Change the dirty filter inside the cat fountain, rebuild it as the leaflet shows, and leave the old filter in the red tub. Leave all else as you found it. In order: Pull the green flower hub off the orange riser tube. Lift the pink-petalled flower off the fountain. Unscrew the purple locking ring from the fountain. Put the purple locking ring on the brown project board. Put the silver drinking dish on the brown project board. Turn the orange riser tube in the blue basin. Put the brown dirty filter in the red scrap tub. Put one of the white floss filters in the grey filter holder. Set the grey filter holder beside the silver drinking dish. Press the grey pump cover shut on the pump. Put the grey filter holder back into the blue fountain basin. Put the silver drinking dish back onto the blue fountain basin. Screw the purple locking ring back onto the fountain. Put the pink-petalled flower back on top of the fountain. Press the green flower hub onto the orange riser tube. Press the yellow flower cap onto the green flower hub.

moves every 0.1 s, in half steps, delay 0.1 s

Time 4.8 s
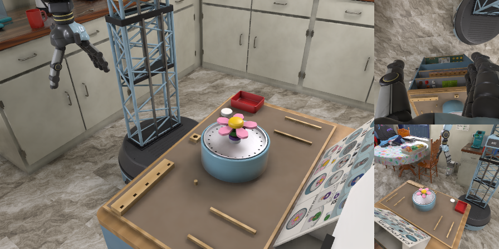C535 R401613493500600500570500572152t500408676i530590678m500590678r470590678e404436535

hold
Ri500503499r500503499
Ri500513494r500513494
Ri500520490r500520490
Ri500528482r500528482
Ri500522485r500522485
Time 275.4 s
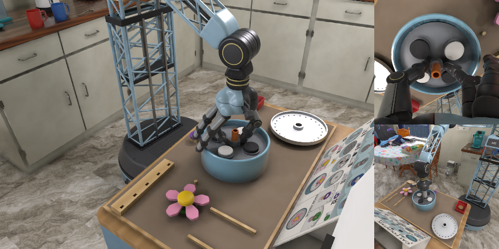C535 R529641432500600500401500483031t500471676i530611667m500525678r470610668e454506490

R500492500
hold
hold
hold
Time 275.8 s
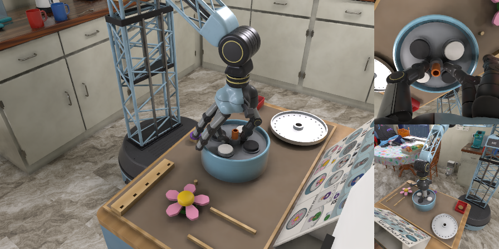C535 R529640432500600500401500483031t500471676i530611667m500525678r470610668e453505490

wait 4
R500494500
R500490500
R500486500
R500486502
R500486502
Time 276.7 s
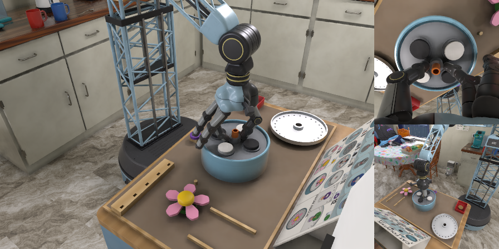C535 R529638432500600500401500483031t500471676i530611667m500525678r470610668e453504491

R500488502
R500488500
R500486500
R500486500
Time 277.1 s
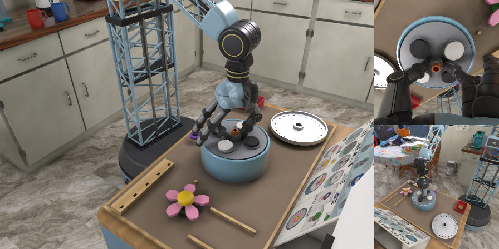C535 R528635432500600500401500483031t500471676i530611667m500525678r470610668e452502491

R500486500
R500486500
R500486500
R500486500
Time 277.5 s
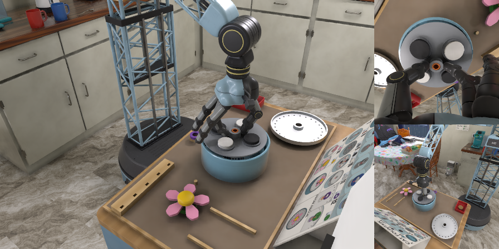C535 R528633432500600500401500483031t500471676i530611667m500525678r470610668e452500491

R502486500
R502486500
R500486502
R500488502
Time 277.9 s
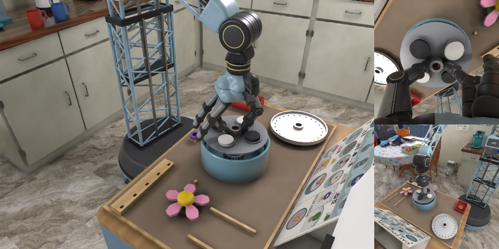C535 R529630432500600500401500483031t500471676i530611667m500525678r470610668e451498491

R500488502
R500486500
R500486500
R500486500
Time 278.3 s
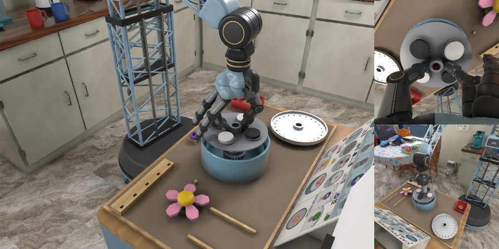C535 R528628432500600500401500483031t500471676i530611667m500525678r470610668e451497491

R500488500
R500486500
R500488502
R500488500
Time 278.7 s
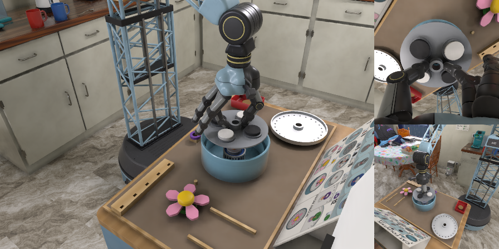C535 R528625432500600500401500483031t500471676i530611667m500525678r470610668e450495492

R500490500
hold
hold
hold
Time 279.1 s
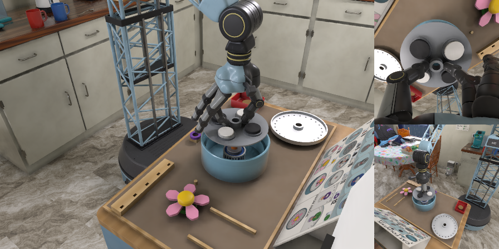C535 R528624432500600500401500483031t500471676i530611667m500525678r470610668e450494492

R507496505i500499501m500495498
R515496509i500498501r500499500
R522494512r500499501
R524496512i500498501r500498501
R526494515i500499501
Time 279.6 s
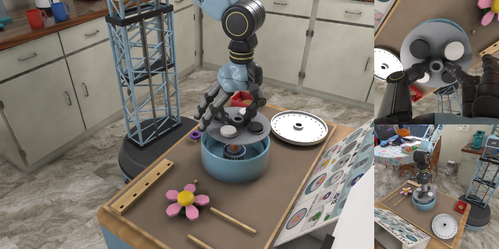C535 R532624434500600500401500483031t500471676i530609668m500525678r470610668e452494492

R526496515
R528496515
R530498515
R531496518
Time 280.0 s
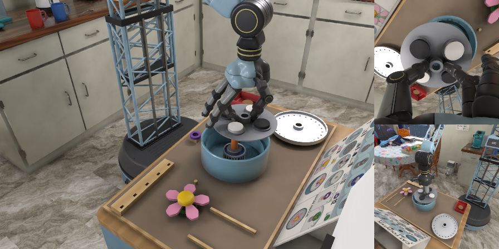C535 R537623437500600500401500483031t500471676i530609669m500525678r470608669e456493491

R531496518
R533498520
R535500520
R537500523
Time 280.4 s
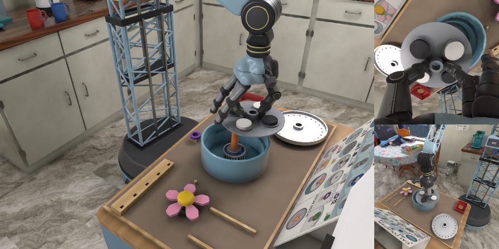C535 R544623440500600500401500483031t500471676i530609669m500525678r470608669e460492491

R539500523
R538500525
R541502523
R539502523
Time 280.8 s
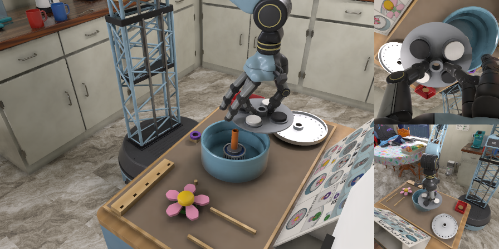C535 R551623445500600500401500483031t500471676i530609669m500525678r470608669e466492491

R539504523
R540506525
R540506525
R541508523
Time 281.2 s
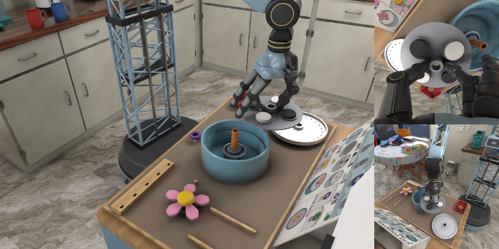C535 R559625450500600500401500483031t500471676i530609669m500525678r470608669e472493491

R541508523
R539510523
R539508523
R537510523
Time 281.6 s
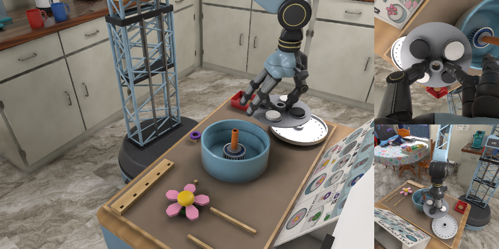C535 R568627455500600500401500483031t500471676i530609669m500525678r470608669e479495492

R537510523
R537512521
R535514520
R535516520
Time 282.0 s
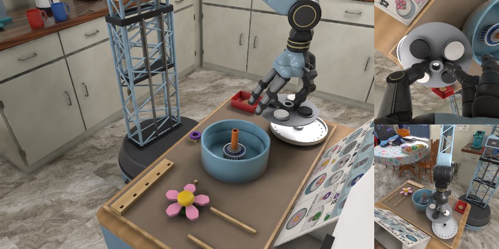C535 R575629459500600500401500483031t500471676i530609669m500525678r470608669e485497492

R535520520
R535522520
R531524520
R527524517
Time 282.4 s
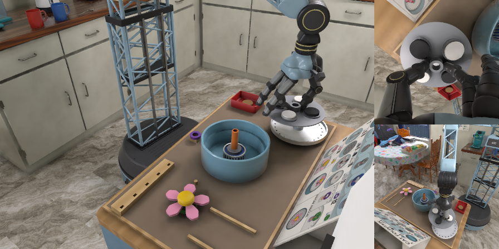C535 R582634463500600500401500483031t500471676i530609669m500525678r470608669e491501493

R526526515
R521526510
R515526509
R509526506
